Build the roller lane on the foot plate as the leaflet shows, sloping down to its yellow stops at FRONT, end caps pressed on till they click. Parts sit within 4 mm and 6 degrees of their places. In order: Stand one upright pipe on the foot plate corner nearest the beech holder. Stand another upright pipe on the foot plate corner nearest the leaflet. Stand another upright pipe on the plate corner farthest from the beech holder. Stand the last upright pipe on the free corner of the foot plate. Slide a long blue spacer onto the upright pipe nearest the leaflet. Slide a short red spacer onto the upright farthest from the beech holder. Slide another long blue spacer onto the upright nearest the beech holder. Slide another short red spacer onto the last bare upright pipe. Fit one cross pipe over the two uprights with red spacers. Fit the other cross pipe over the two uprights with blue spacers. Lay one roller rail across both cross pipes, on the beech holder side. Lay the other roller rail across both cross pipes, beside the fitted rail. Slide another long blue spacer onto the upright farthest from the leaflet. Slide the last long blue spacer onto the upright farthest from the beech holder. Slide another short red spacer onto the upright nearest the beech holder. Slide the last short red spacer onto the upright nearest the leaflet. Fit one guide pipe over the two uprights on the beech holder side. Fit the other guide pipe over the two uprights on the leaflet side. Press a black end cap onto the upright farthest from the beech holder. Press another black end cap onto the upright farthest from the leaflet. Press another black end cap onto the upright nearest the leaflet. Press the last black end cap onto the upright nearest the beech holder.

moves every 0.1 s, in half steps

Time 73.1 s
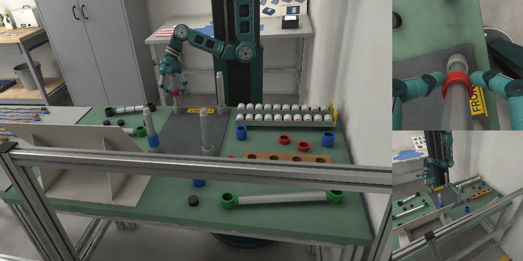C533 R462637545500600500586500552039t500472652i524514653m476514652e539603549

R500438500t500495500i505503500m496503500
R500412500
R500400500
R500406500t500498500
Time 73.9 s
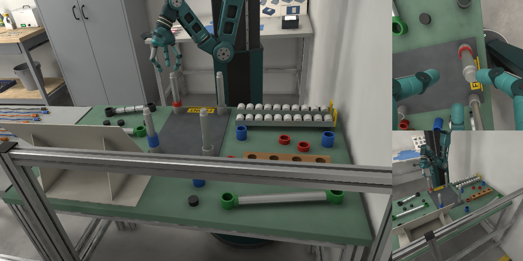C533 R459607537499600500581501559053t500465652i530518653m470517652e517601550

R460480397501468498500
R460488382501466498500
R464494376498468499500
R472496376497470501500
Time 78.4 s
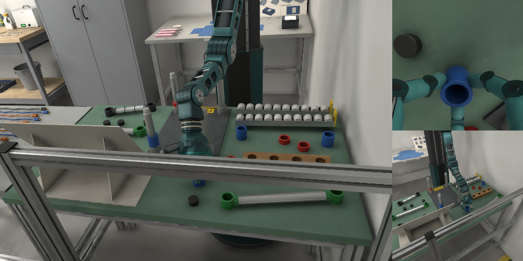C533 R484654427500600500507500600033t500474652i520512652m478513652e513586503

R503416509
R506398519502498501500
R509386528
R511386537501496498500
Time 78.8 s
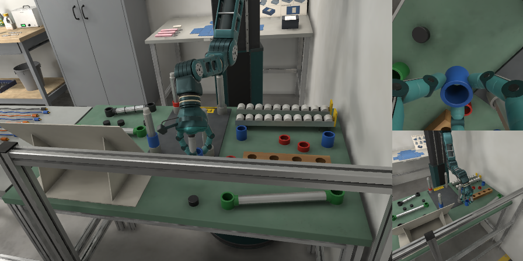C533 R485634430499600499506501600033t500474652i520512652m478513652e515589507

R512388542501496498500
R515392549503496499500
R519408564503494499500
R521426578503494499500
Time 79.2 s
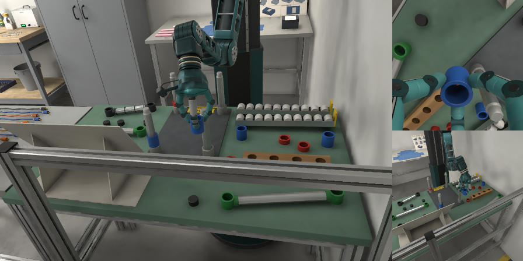C533 R488614439499600499503501600033t500474652i520512652m478513652e514590509

R524450585503494499500
R522468581503494499500
R518490561
R510506538502496497500
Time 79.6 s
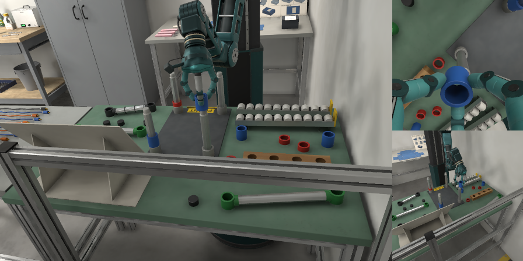C533 R493604457499600499499501600033t500475652i520512652m478513652e516594516

R505510518
hold
hold
R500500500
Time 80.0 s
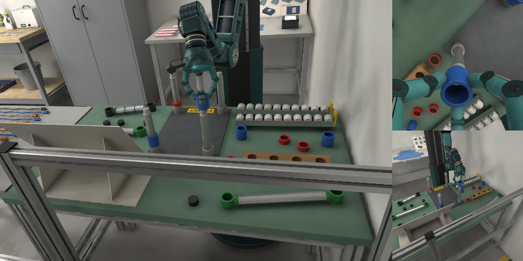C533 R493606459500600500497500600033t500474652i520512652m478513652e516594518

R500502500
R499510502502500501500
R498522503
R499528502
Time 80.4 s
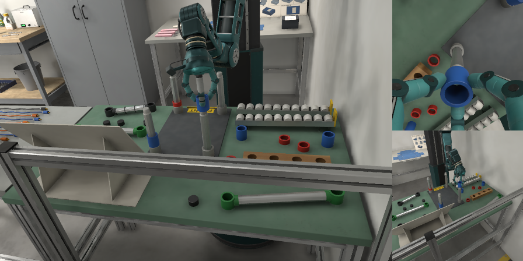C533 R493607460500600501497499600033t500475652i520512652m478513652e517595519

R500528500
R500532500
R500538500499500502500
R500546500
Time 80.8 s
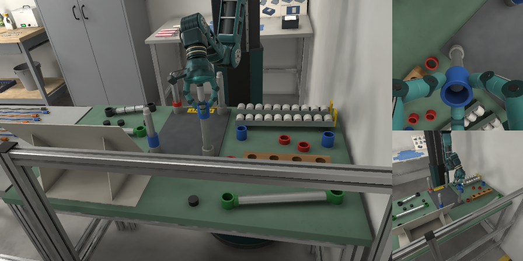C533 R493615460500600501497499600033t500475652i520512652m478513652e519597522

R500554500
R500558500
R500558500
R500556500
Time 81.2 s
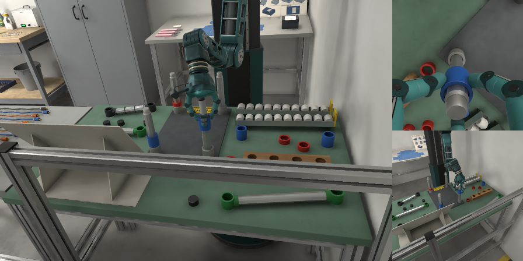C533 R493625460499600501497499600033t500475652i520512652m478513652e522599528

R500556500
R502552501
R500544500
R500526500
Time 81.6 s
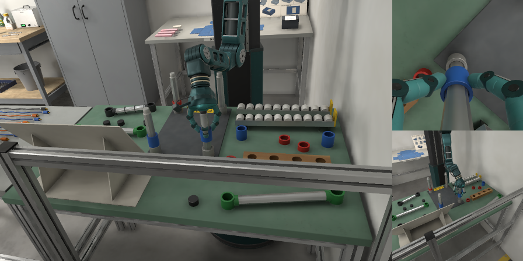C533 R493638460499600501497499600033t500474652i520512652m478513652e524600531

R500510500
hold
hold
R500496500t500509497i488493495m512493495
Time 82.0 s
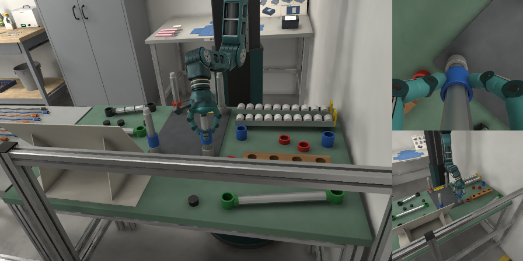C533 R493639460499600501497499600033t500474652i520512652m478513652e525600532

Rt500503499i496498499m504498499
R500496500t500499500i501500500m499500500
R500494500t500499500m499501500
R500474500t500498500i501501500m499501500
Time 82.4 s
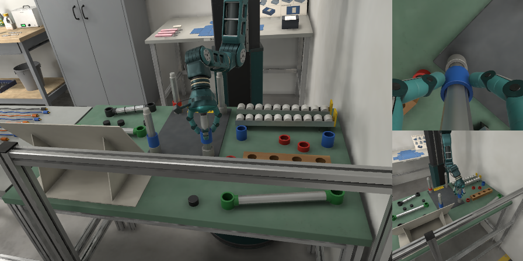C533 R493638460499600500497499600037t500473652i522513653m476514652e525600532

R500448500t500498500i502501500m498501500
R500418500t500494500i506504500m496503500
R500402500
R500400500t500497500i505503500
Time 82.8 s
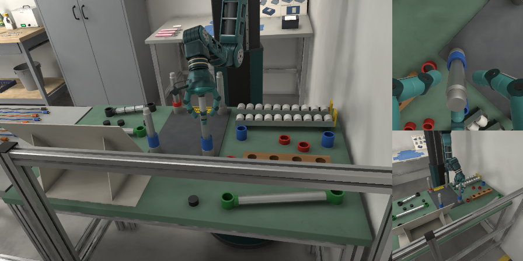C533 R493620460499600500497500600047t500467652i527516653m472516652e522599526

R499408497t500499500m498501500
R501430481501500498500t500498500i503502500m498501500
R505458462m498501500
R519490438501496498500
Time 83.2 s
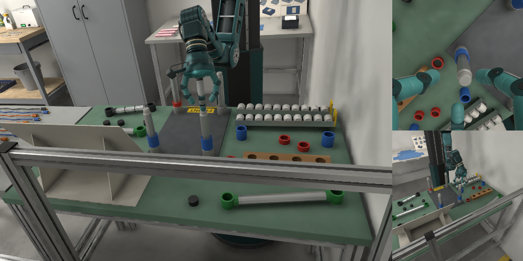C533 R493608454500600500497500600052t500465652i530517653m470517653e517594517

R537510419500492500500
R565520421500486500500
R583524436498482499500
R577542466497480501500
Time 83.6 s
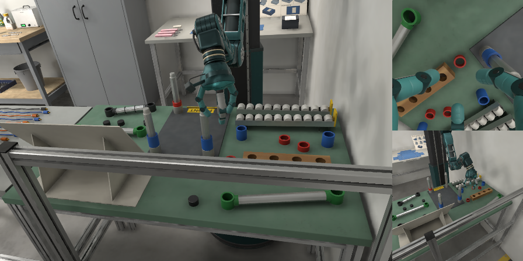C533 R505611440500600501488499599053t500465652i531518653m470517653e521591509

R558562494497478501500
R532588520498480499500
R509604533498482499500
R495608535498486499500
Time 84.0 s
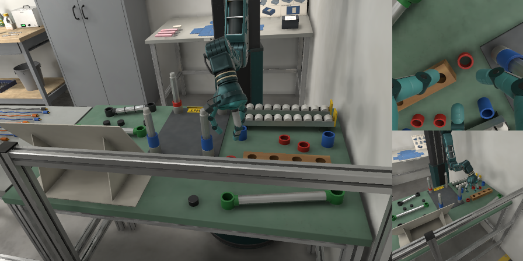C533 R513628443500600500474500597053t500465652i531518653m470518653e526596518

R490596532498490499500
R491576523500494500500
R494554513500496500500
R497528505
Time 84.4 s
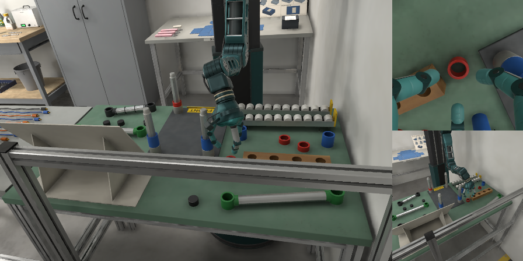C533 R511646448500600500468500595053t500465652i531518653m470518653e527599526

R499510502
hold
hold
R500530500
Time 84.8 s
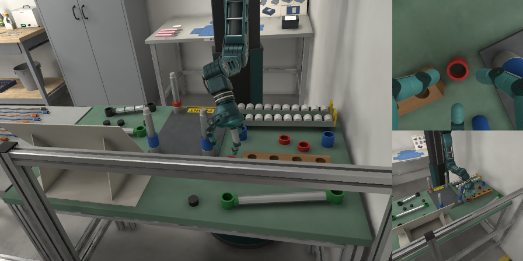C533 R511647448500600500468500595053t500465652i531518653m470518653e527599526

R500558500
R500568500
R501558498t500502500i497498500m503499500
R500538500t500504500i495497500m504497500
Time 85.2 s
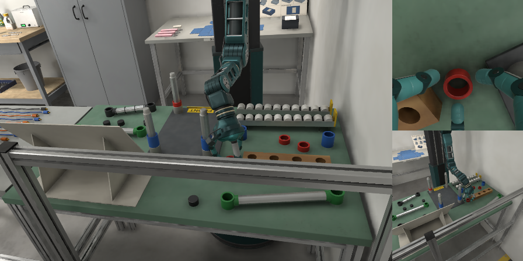C533 R511660448500600500468500595051t500466652i530517653m471517653e527599526

R500518500t500504500
Rt500504500i495497500m504497500
Rt500504500i495497500m504497500
R500500500t500504500i495497500m504497500
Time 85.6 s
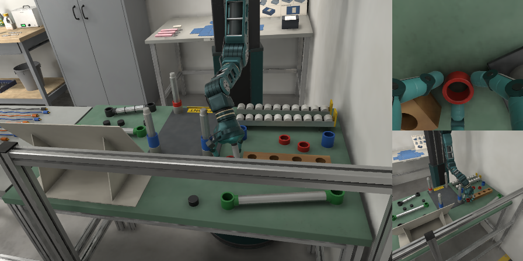C533 R511661448500600500468500595041t500470652i524514653m475514653e527599527

Rt500504500i495497500m504497500
Rt500504501i495497500m505497500
Rt500502500i496498499m503498499
Rt500506497i490494495m510494495
Rt500511495i484491492m516491492
